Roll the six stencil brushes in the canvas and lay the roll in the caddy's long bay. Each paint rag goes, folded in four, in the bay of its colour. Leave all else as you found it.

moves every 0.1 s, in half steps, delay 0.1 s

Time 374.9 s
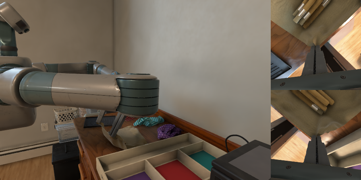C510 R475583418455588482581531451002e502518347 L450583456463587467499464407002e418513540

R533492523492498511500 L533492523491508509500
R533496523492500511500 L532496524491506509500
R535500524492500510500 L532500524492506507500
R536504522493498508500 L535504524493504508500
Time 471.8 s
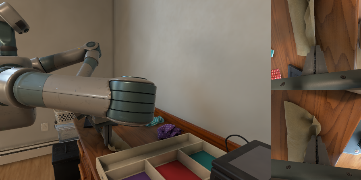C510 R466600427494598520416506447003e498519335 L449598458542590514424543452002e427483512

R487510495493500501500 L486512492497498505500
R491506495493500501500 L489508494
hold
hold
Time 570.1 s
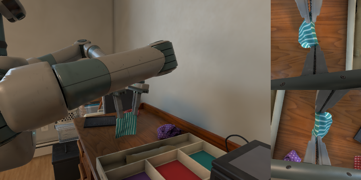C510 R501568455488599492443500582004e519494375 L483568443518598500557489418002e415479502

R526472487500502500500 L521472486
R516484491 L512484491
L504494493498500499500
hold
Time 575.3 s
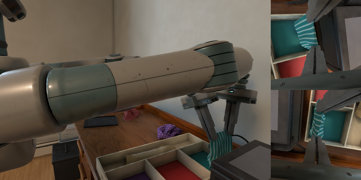C510 R591566392490599489452505587004e539500337 L572567382534589470543457421002e474503443

hold
hold
hold
hold
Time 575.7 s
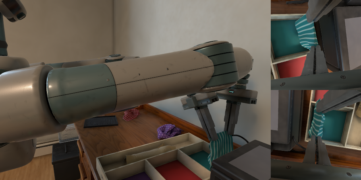C510 R591566392490599489452505587004e539500337 L572567382534589470543457421002e474503443

hold
R495496502 L496498503
R492496502 L495496504
hold
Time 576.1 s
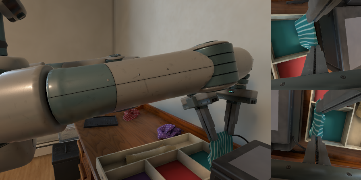C510 R591566392490599489452505587004e539500337 L572567382534589470543457421002e474503443

R495498502
R496498500500502500500 L496498500
hold
hold
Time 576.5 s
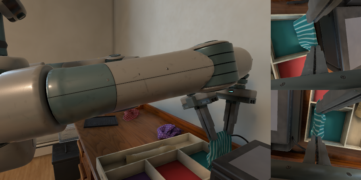C510 R590566392490599489452505588004e539500337 L572567382534589470543457421002e474503444

hold
hold
hold
hold
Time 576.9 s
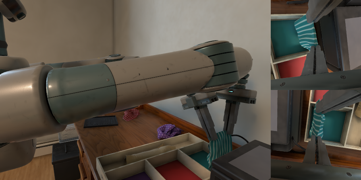C510 R590566392490599489452505588004e539500337 L572567382534589470543457421002e474503444

hold
hold
hold
hold
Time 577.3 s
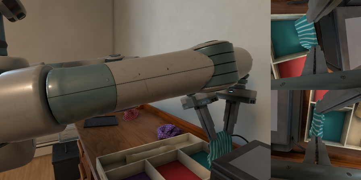C510 R590566392490599489452505588004e539500337 L572567382534589470543457421002e474503444

hold
hold
hold
R501498494 L502498496
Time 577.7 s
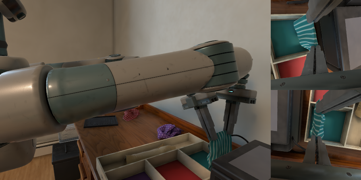C510 R590566392490599489452505588004e539500337 L572567382534589470543457421002e474503444

R507500488 L506500489
R511504481 L511504483
R513508480 L512508482
R511512483 L509514487
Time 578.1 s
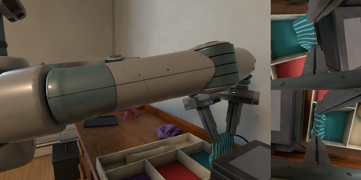C510 R593567390490599489452505588004e539501336 L574568379533589469544457421002e475505440

R506516489 L505518491
R498520499499500497500 L500522500
R492522507 L494524506
R487520516 L488522514
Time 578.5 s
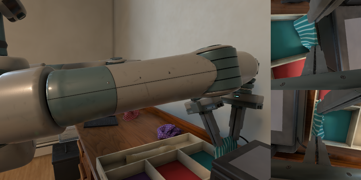C510 R593570389490599488452506588004e540503335 L575572379534589470543457421002e476507439

R484516521498500499500 L484516521
R484514525496500498500 L483512527
R483512527 L481512526e492504527
R483514523496500498500 L482514524
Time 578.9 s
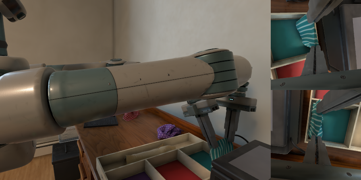C510 R591574393491599487452507588004e539504338 L572575383534589470543457421002e474508444

R484514521496500498500 L484516521
R485516519496500498500 L486516517
R489516517 L489516517
R491514513497500496500 L491512513
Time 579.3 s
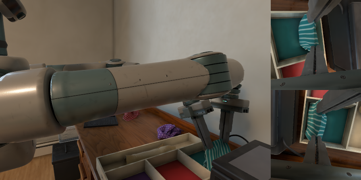C510 R589577397492599485452509587004e539506342 L570578386534589470543457421002e473509449

R491508509 L492508510
R493502505
hold
hold
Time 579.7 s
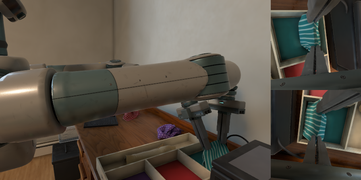C510 R589578398493599484452511587004e539506342 L570580388534589470543457421002e473510450

L497498501
hold
R495498502 L496498503
R493496505 L493494508
R489494512498502499500 L490492515
R484494521 L486490522
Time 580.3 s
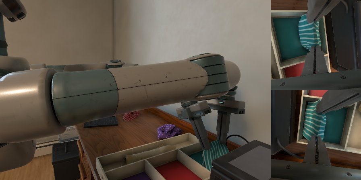C510 R588578398493599484452511587004e538506343 L569579388534589470543457421002e472510451

R481494526496500498500 L483492527
R479498530 L483494532
R479502530496500498500 L480498532
R482504524 L483500527e490498522
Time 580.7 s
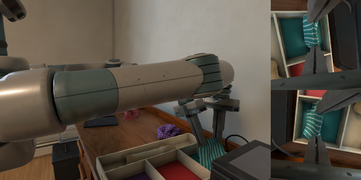C510 R585578403494598483452512587004e537506348 L567579393534589470543457421002e470509457

R488502518 L485502519
R492500511498500499500 L490500510
hold
hold
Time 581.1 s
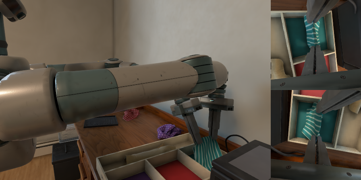C510 R584579407494598481453514587004e535507351 L565579397534589470543457421002e468508459

hold
hold
R496490500502500501500 L498490499
R496480500 L497480501
R493466501505500503500 L496466503501500498500
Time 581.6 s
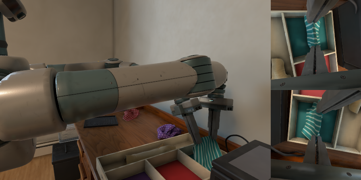C510 R584578407494598481453514587004e535507351 L565579397534589470543457421002e468508459

R491458504507500504500 L495458504503500499500
R489450508509500505500 L493450508
R489446512509502505500 L490448510502500501500
R485444519509502505500 L487446520502500501500
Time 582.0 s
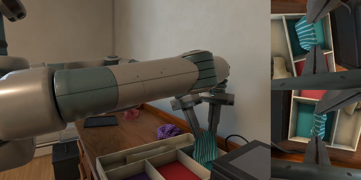C510 R583572408492599485452509587004e536504350 L565572397534589471543458421002e468504460

R481444526507500504500 L483446527
R477450533507500504500 L480450537502500501500e485472519
R477458538507500504500 L476460539
R472474542507500504500 L474474543502502501500
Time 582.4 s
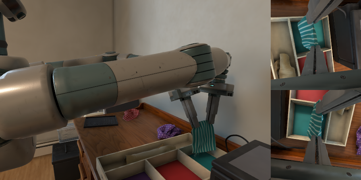C510 R580561413488599491452502588004e533499353 L562562403533590472544459420002e464497464

R471488544507500504500 L472488546
R469498549507500504500 L470496547502500501500
R468500551507500504500 L469500552
R468502551508500502500 L469502552502500501500
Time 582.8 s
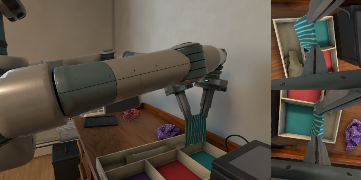C510 R576559421486599495452497588004e531499359 L557560411533590473544460420002e459496472

R470504547508500502500 L470504550e477500533
R472518542507500504500 L473516545501500503500e479506530
R476534535505500503500 L475530537
R486548517 L485544519
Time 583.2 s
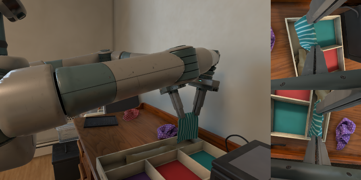C510 R571561430484599500452492587004e529502364 L552562420532591473544461419002e454496478

R496552500 L496550500
R506544481 L506544481
R513534468 L513534468503500499500
R519522458498502499500 L519524460
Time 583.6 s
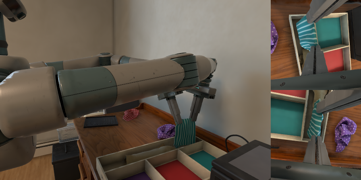C510 R570569431484599500452492587004e530505362 L552569421532591473544461419002e455500479

R521518452496500498500 L523520453502500501500
R523518449495500497500 L523518449502500501500
R523520449495500497500e509506480 L523520449e536514451
R522522451495500497500 L521522452e532516454
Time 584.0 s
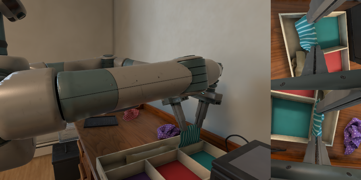C510 R575574423484599499452494588004e534507355 L556574413531592474545462419002e461503471

R522520455495500497500 L522524455e529520456
R520520459495500497500 L519522460
R517520464495500497500 L517520464
R512518470495500497500 L513516473
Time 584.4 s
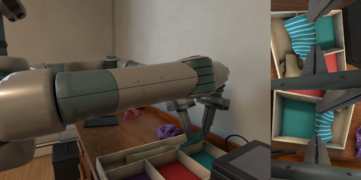C510 R580578414486599495452498588004e536508350 L561579404531592475545463419002e467506462

R505512478 L507512479
L501506489
R498500495
hold
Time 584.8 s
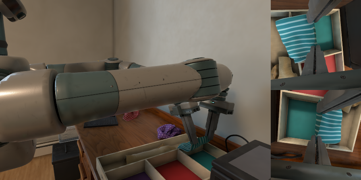C510 R582581410487599493452500588004e537509348 L563581400531592475545463419002e468507460

hold
hold
hold
hold
L498498499
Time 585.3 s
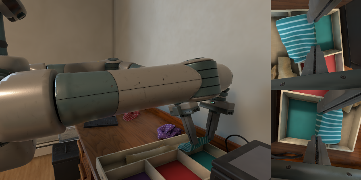C510 R582581410487599493452500588004e537509348 L563581400531592475545463419002e468507460

R497500496 L500500496
R500504491499502497500 L501504494
R502506488 L502504492
R502504488498500499500 L503504490
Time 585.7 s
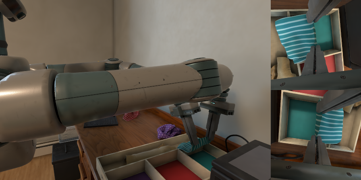C510 R582581409488599493452500588004e537509347 L563582400531592475545463419002e469508459

R501504487498500499500 L504504489
R500504488 L503504490
R501504489498500499500 L503504490
R501504489498500499500 L503504490
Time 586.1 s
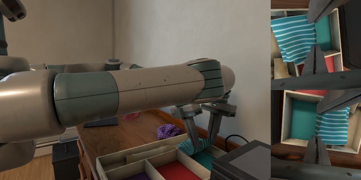C510 R583583407488599492452501588004e538509345 L564583397531592475545463419002e470509457

R501504489 L503506490
R501504489498500499500 L503506490498500499500
R502504488498500499500 L503506490
R502504488496500498500 L502506492
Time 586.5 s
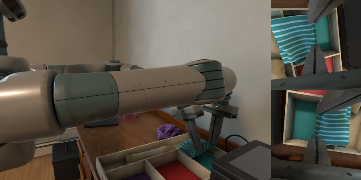C510 R584584405489599491452502588004e538509344 L565585396531592474545462419002e471510455

R501504489 L501504489
R501504489 L501504489
R501504489 L501504489499500497500
R501504489498500499500 L503504490
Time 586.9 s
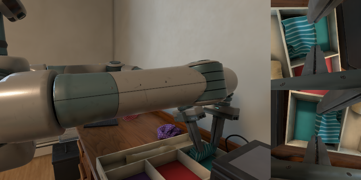C510 R585585403489599490452504588004e539510343 L566586394531591474544462419002e472512453

R501504489 L503504490
R501504489496500498500 L503504490
R501504489 L501504489
R501504489 L501504489
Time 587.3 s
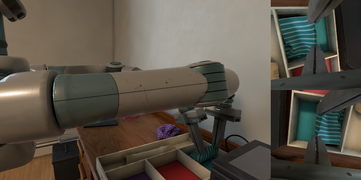C510 R586586401490599488452505588004e539510343 L567587392532591474544461419002e472513452

R502504488499502497500 L501504489
R502504488497502496500 L503504490498500499500e505508487
R502504488 L504504489e507508483
R501502489496500498500 L503504490
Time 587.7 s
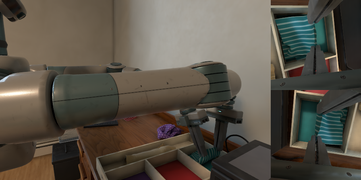C510 R587588399491599487453507588004e539511341 L568588390532591473544461419002e473513449

R501504489 L503504490
R501504489 L503504490
R502504488496500498500 L501504489
R502504488 L501504489
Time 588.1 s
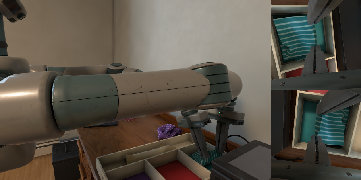C510 R588589397492599486453508588004e540511341 L569589388532591473544461419002e474514448

R501504489496500498500 L503504490498500499500
R501504489 L503504490
R503504490496500498500 L503504490
R503504490 L503504490
